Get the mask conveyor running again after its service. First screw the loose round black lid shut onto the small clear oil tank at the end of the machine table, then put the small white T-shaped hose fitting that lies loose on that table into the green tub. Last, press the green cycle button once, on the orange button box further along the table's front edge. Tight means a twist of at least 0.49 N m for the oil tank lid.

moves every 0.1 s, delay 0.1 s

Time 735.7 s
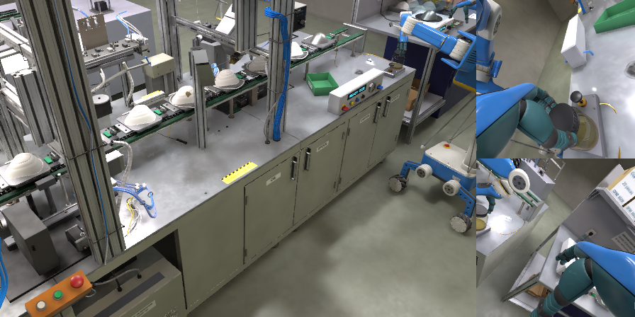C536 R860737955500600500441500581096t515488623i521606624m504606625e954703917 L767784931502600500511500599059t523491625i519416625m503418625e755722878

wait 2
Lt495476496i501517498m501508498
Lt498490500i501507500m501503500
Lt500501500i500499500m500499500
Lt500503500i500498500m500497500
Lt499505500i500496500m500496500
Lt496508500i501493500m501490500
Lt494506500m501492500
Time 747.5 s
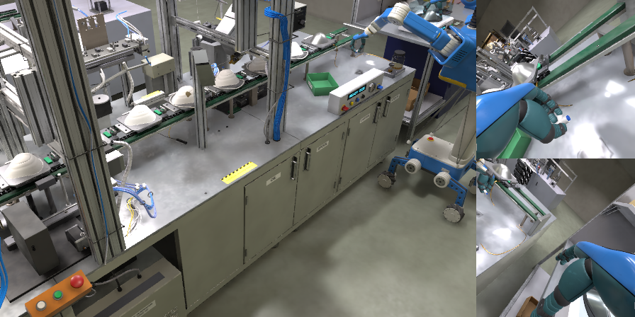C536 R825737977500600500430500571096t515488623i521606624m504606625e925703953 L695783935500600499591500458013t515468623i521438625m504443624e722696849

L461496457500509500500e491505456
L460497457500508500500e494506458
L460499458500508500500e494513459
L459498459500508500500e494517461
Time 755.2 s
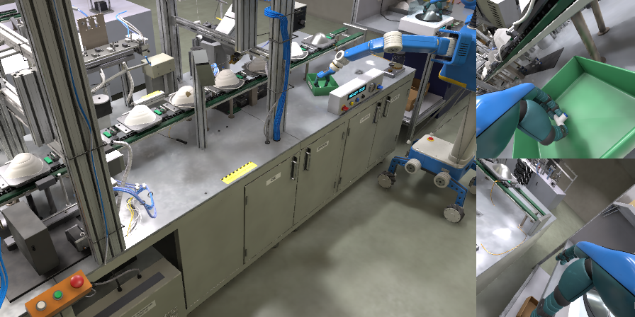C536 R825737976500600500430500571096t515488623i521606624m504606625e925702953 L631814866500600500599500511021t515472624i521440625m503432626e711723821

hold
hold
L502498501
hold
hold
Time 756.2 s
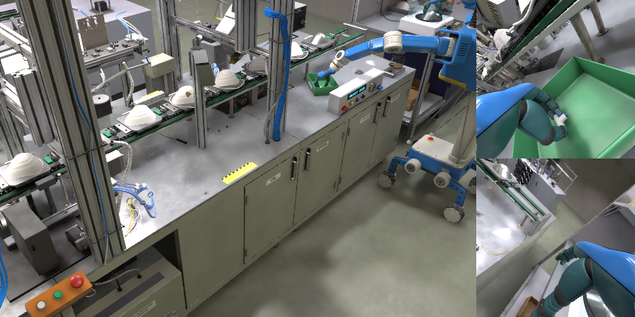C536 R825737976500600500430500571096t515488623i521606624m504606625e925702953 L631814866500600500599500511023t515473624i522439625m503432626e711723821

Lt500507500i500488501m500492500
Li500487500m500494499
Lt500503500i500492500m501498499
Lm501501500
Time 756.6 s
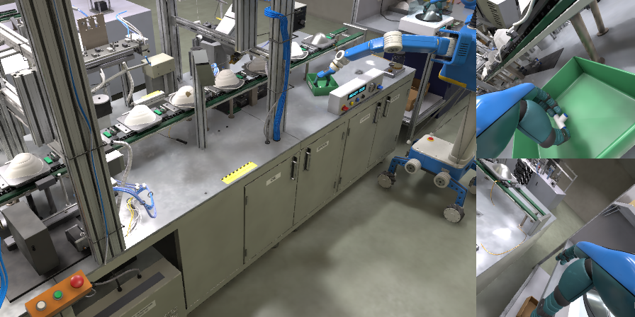C536 R825737976500600500430500571096t515488623i521606624m504606625e925702953 L631814866500600500599500511038t516480624i522429625m503425626e711723821

L501495500
L501487500e501492500
L501476500e502487497
L501465500e504483493
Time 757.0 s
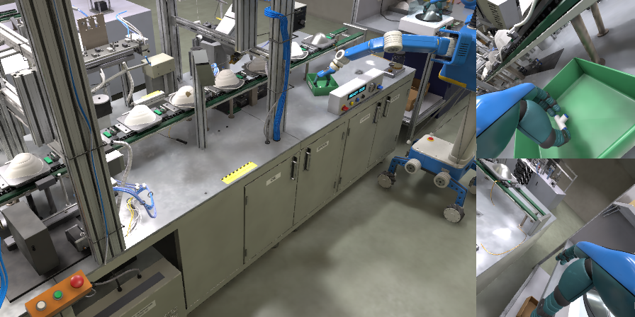C536 R825737976500600500430500571096t515488623i521606624m504606625e925702953 L631812866500600500599500511040t515481624i522426625m504426625e711722821

L502455500e505481489
L502447500e507478488
L504444500500503501500e508477485
L507444501500506502500
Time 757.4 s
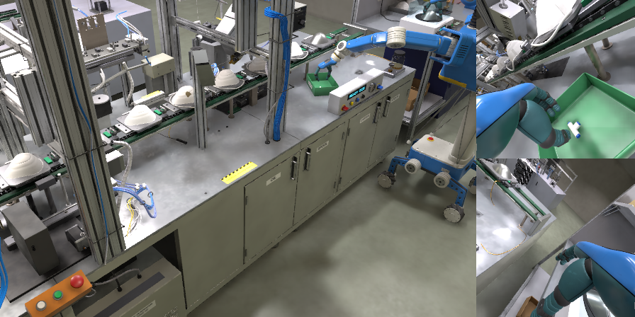C536 R825737976500600500430500571096t515488623i521606624m504606625e925702953 L631796866499600500599501511040t515480624i522426625m504426626e713714817

L513445501501510503500
L520448501501513504500
L528451500501516506500
L535456500501517506500
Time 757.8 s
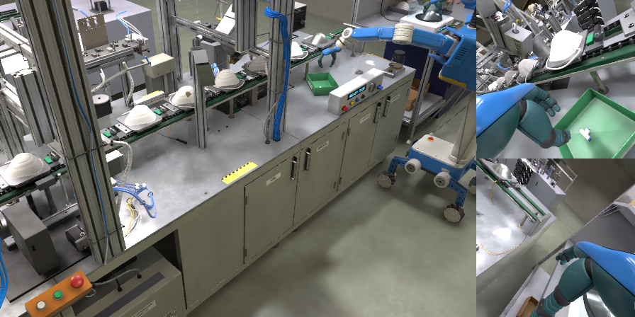C536 R825737977500600500430500571096t515488623i521606624m504606625e925703953 L635775867495600501600505499040t515480624i522426625m504426626e718706806

L542464500502516506500
L547471503502516505500
L551480504501516505500
L553486504501516505500
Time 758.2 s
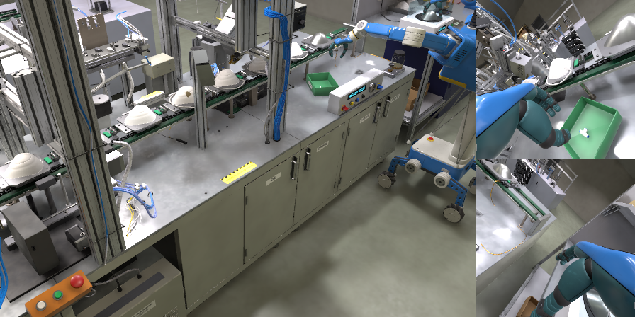C536 R825737976500600500430500571096t515488623i521606624m504606625e925703953 L650760868487599505596514477040t515480624i522426625m504426626e726705789

L552493503501515505500
L549499503501514504500
L541502502501512503500
L530501502501508502500
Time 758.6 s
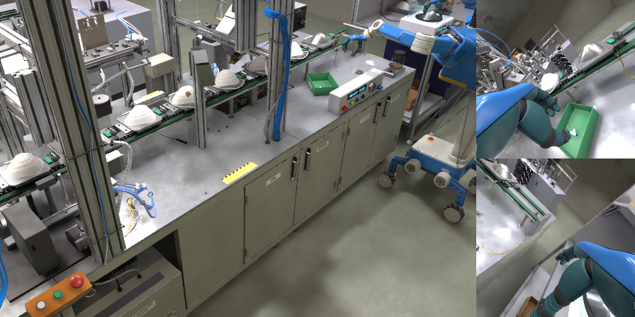C536 R825737976500600500430500571096t515488623i521606624m504606625e925703953 L670757869481598510588522457040t515480624i522426625m504426626e733709776

L517500501501505501500
L508500501
hold
hold
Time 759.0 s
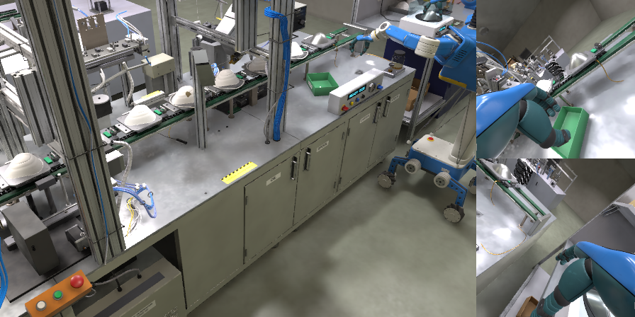C536 R825737976500600500430500571096t515488623i521606624m504606625e925703953 L678758870479597512583524450040t515480624i522426625m504426626e737710772

hold
L501498499
hold
hold
L501498499
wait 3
B500501500
B498505500
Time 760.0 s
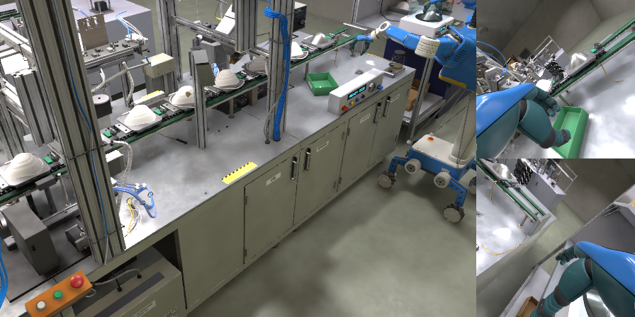C536 R825737976500600500430500571096t515488623i521606624m504606625e925703953 L679757870480597512584524450040t515480624i522426625m504426626e737711772

B496512500
L500499497 B494519500
B492525500
B490531500
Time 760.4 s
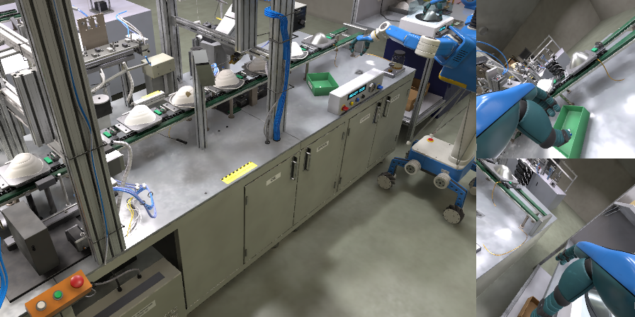C536 R824738974500600499430500571096t515488623i521606624m504606625e923703949 L677757867479597512583524450040t515480624i522426625m504426626e735711768

B488537500
B486543500
B484548500
B483552500
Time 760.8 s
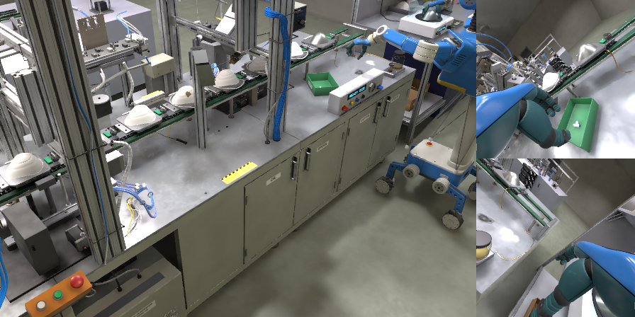C536 R816738960500600500430500571096t515488623i521606624m504606625e915703936 L670757853480597512584524450040t515480624i522426625m504426626e728711755

B481557500
B480561500
B479564499
B478567499
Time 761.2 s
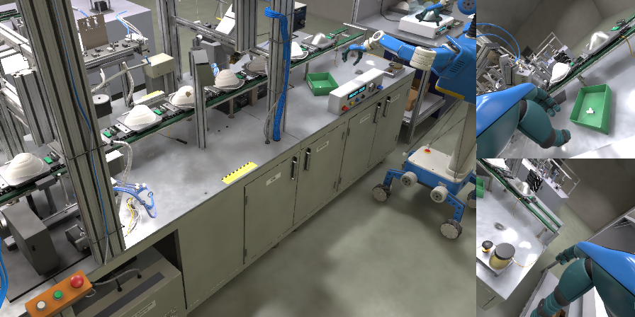C536 R805737938500600500430500571096t515488623i521606624m504606625e904703915 L659757831480597512584524450040t515480624i522426625m504426626e717711733

B477571500
B477572500
B476574500
B476574500
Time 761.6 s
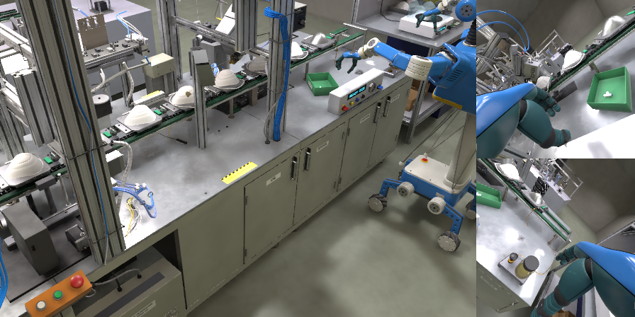C536 R791737912500600500430500571096t515488623i521606624m504606625e891703888 L645757805480597512583524450040t515480624i522426625m504426626e703711707

B476574500
B476574500
B476572500
B476572500
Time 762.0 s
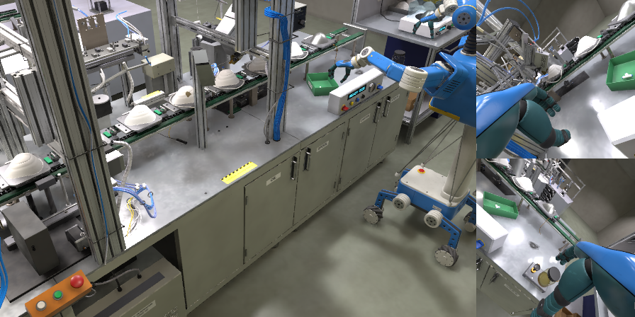C536 R776737883500600500430500571096t515488623i521606624m504606625e876703860 L630757777480597512583524450040t515480624i522426625m504426626e688711679

B477570500
B479566500
B479564500
B480560500
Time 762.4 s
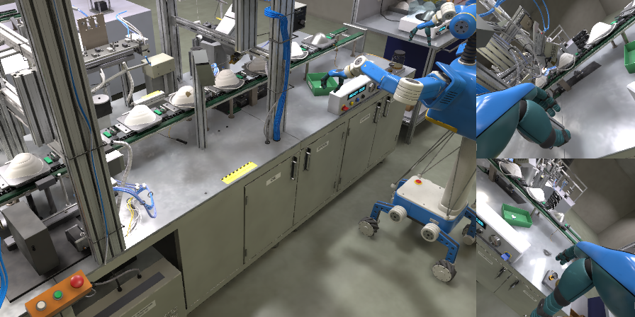C536 R762737856500600500430500571096t515488623i521606624m504606625e862703833 L616757750480597513583524450040t515480624i522426625m504426626e674711652

B482555500
B484551500
B485547500
B487541500
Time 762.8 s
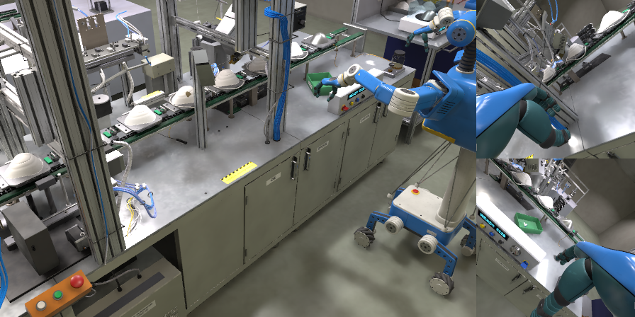C536 R751737835500600500430500571096t515488623i521606624m504606625e851703811 L604758728480597513583524450040t515480624i522426625m504426626e663711631

B488535500
B491528500
B492523500
B495517500
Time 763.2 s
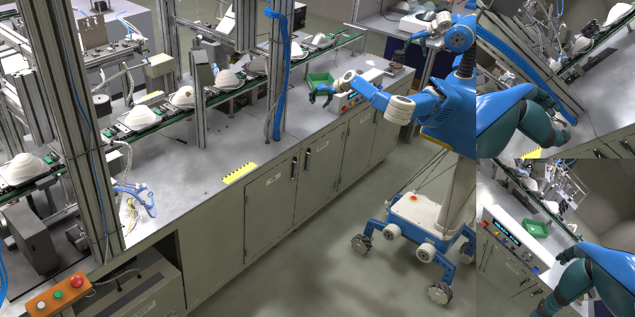C536 R743737821500600500430500571096t515488623i521606624m504606625e844703797 L597758714480597513583524450040t515480624i522426625m504426626e655711617

B497509500
B499504500
B499503500
B499506500
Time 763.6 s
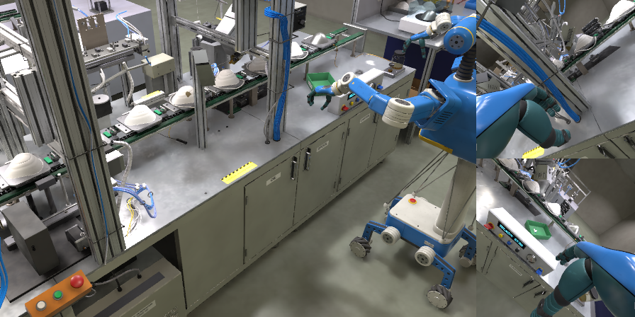C536 R741737816500600500430500571096t515488623i521606624m504606625e841702793 L594758710480597513583524450040t515480624i522426625m504426626e653710613

B499510500
B499514500
B498518500
B498521500
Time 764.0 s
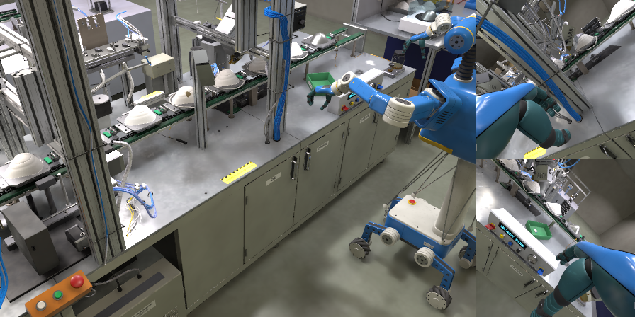C536 R740738815500600500430500571096t515488623i521606624m504606625e839703790 L593757708479597512583524450040t515480624i522426625m504426626e651711610

B497525500
B497529500
B496532500
B496536500
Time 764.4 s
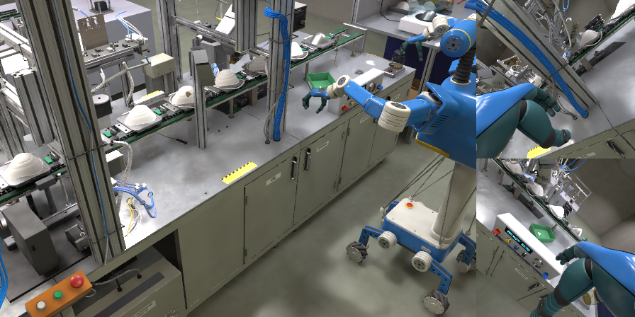C536 R733738807500600500430500571096t515488623i521606624m504606625e832703783 L586757700480597512583524450040t515480624i522426625m504426626e644711602

B496540500
B496543500
B495546500
B494550500
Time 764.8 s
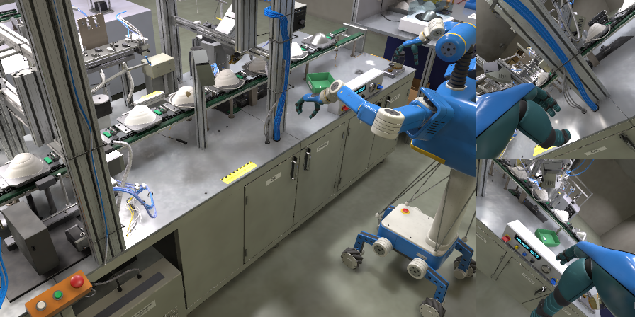C536 R723737794500600500430500571096t515488623i521606624m504606625e822703771 L576757688480597512583524450040t515480624i522426625m504426626e634711590

B494553500
B494556500
B493559500
R499498498 B493561500
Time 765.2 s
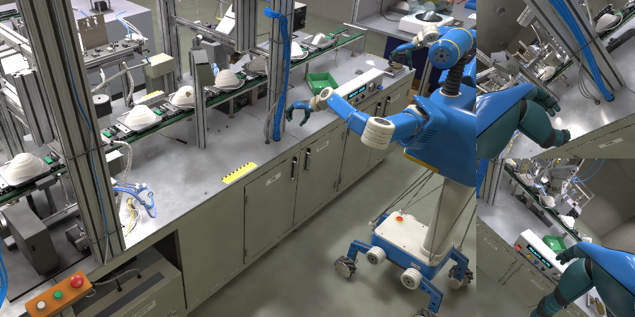C536 R709737778500600500430500571096t515488623i521606624m504606625e809703754 L563757671480597512583524450040t515480624i522426625m504426626e621711573

B493564500
B493567500
B492568500
B492571500
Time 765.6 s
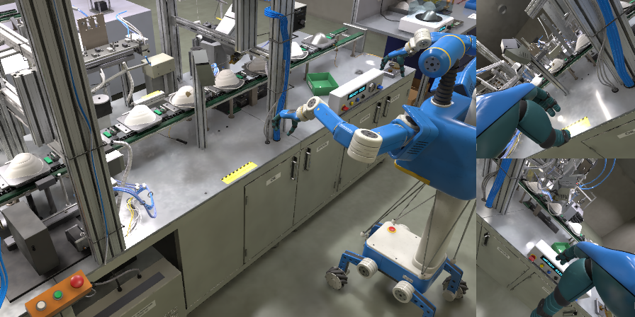C536 R693737758500600500430500571096t515488623i521606624m504606625e792703734 L546757651480597512583524450040t515480624i522426625m504426626e604711553

B492572501
B492574501
B491575500
B491576500
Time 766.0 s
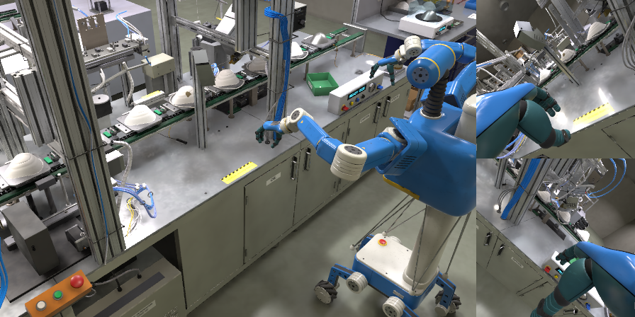C536 R674737735500600500430500571096t515488623i521606624m504606625e773703711 L527757628480597512584524450040t515480624i522426625m504426626e585711530

B491578500
B491580500
B491580500
B491581500
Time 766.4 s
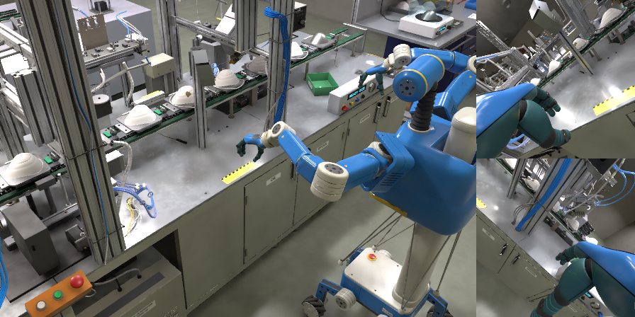C536 R654737710500600500430500571096t515488623i521606624m504606625e753703686 L507757603480597512583524450040t515480624i522426625m504426626e565711506

B491581500
B491580501
B491581501
B491581500
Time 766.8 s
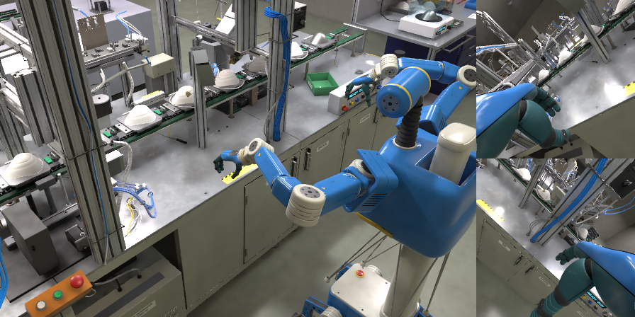C536 R632737684500600500430500571096t515488623i521606624m504606625e732703661 L486757577480597512584524450040t515480624i522426625m504426626e544711480

B491581500
B491580500
B491579500
B491577500
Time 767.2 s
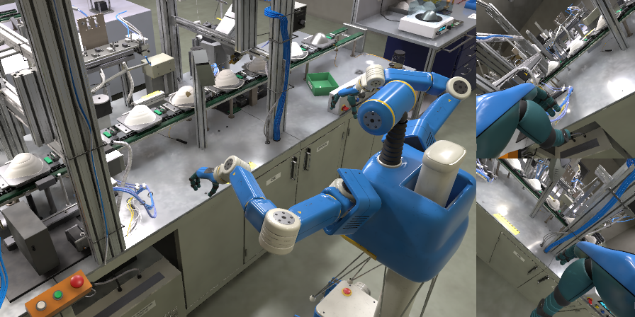C536 R611737658500600500430500571096t515488623i521606624m504606625e711703635 L465757551480597512584524450040t515480624i522426625m504426626e523711454

B491577500
B492576500
B492574501
B492572501
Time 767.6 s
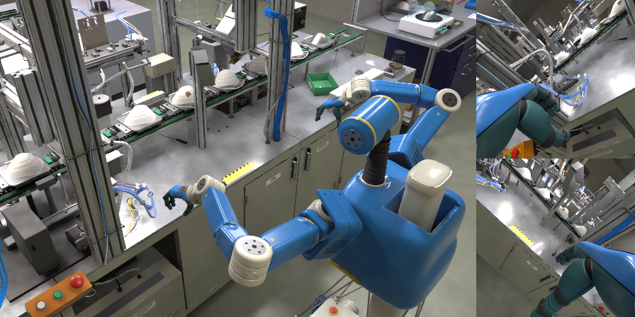C536 R591737634500600500430500571096t515488623i521606624m504606625e691703610 L445757527480597512584524450040t515480624i522426625m504426626e503711429

B492572500
B492568500
B492567500
B493564500
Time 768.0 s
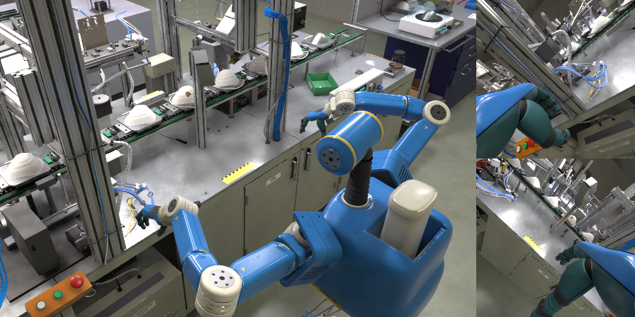C536 R572737611500600500429500571096t515488623i521606624m504606625e672703588 L426758503480597512584524451040t515480624i522426625m504426626e485711406

B493563500
B493559500
B494556500
B494553500
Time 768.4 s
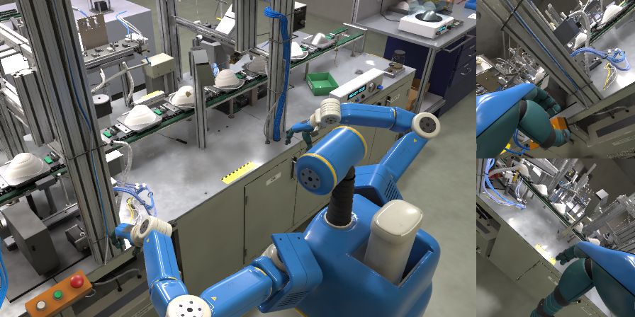C536 R556737591500600500429500571096t515488623i521606624m504606625e656703568 L410758483480597512584524451040t515480624i522426625m504426626e469711386

B494550501
B495547501
B495544500
B495540500
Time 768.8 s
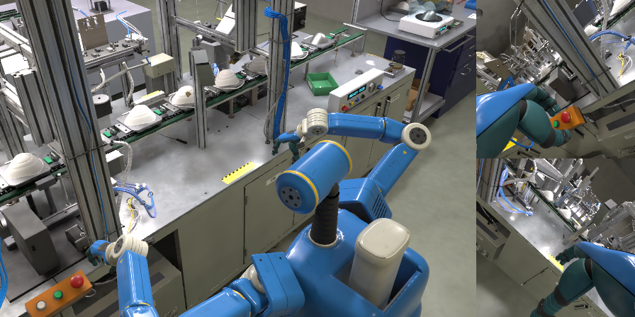C536 R542737574500600500429500571096t515488623i521606624m504606625e642703551 L397757467480597512584524451040t515480624i522426625m504426626e455711370

B496538500
B497534500
B497530500
B497526500
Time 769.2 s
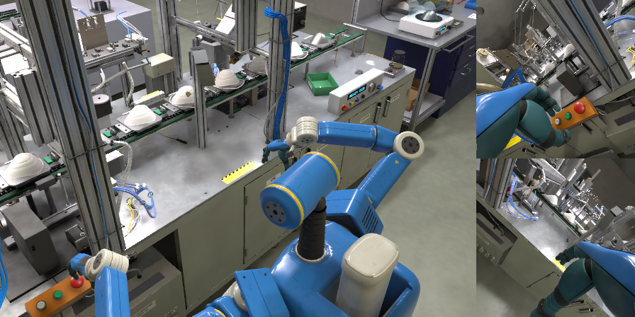C536 R533737562500600500429500571096t515488623i521606624m504606625e633703539 L387758455480597512584524451040t515480624i522426625m504426626e445711358

B497523500
B498519500
B498515500
B499511500
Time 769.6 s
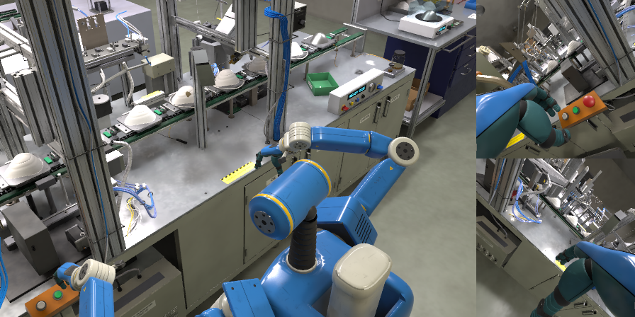C536 R526737554500600500429500571096t515488623i521606624m504606625e627703532 L380758447480597512584524451040t515480624i522426625m504426626e439711350

B499507500
hold
hold
hold
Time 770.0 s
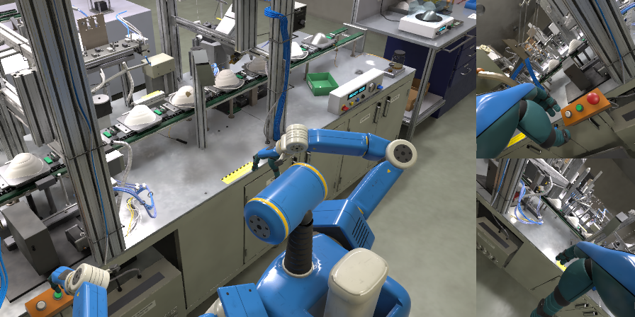C536 R524737552500600500429500571096t515488623i521606624m504606625e625703529 L378758444480597512584524451040t515480624i522426625m504426626e437711348

L499503503500501501500
L494510505501502502500
L488519510502503503500
L484525515503504504500
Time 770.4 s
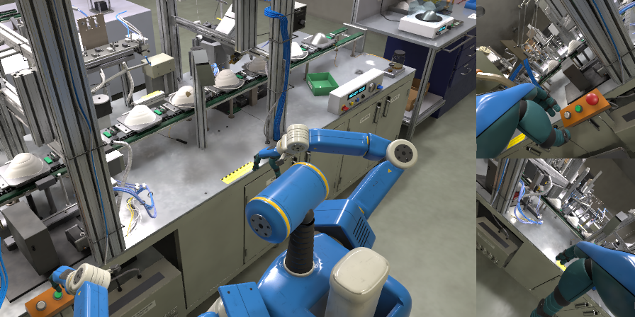C536 R525737552500600500429500571096t515488623i521606624m504606625e625703529 L378759446479597513583525450040t515480624i522426625m504426626e437710349

L480533520504506506500
L478538520504507506500
L478541520504507506500
L481539518503505505500
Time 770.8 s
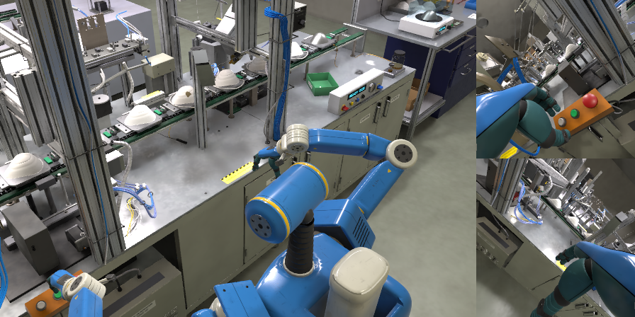C536 R525737552500600500429500571096t515488623i521606624m504606625e625703529 L370772453474595519577533445040t515480624i522426625m504426626e430709356

L486533515502503503500
L489525512
L492516508
L495510505
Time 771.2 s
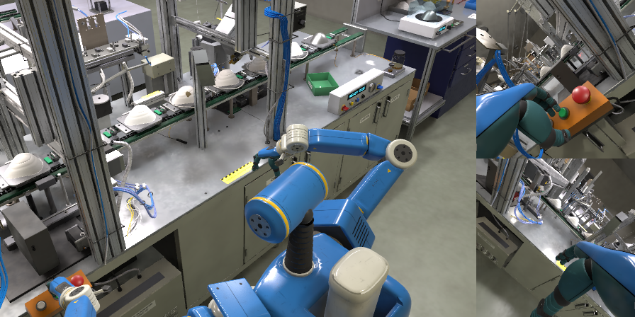C536 R525737552500600500429500571096t515488623i521606624m504606625e625703529 L363786460471593523573537442040t515480624i522426625m504426626e423712366

L497506502
L499505501
L499504501i499499501
hold
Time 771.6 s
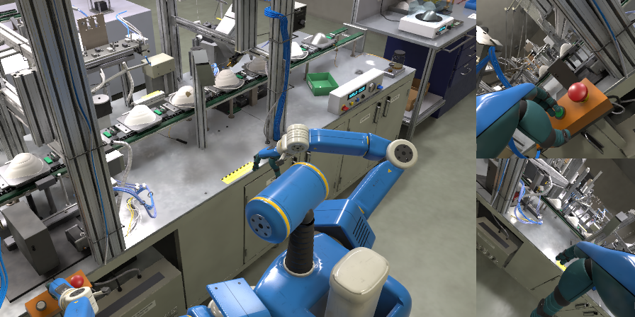C536 R525737552500600500429500571096t515488623i521606624m504606625e625703529 L361789462470593523573538443039t515480624i521427625m504426626e421713368

hold
Li500497501
hold
Li501496501
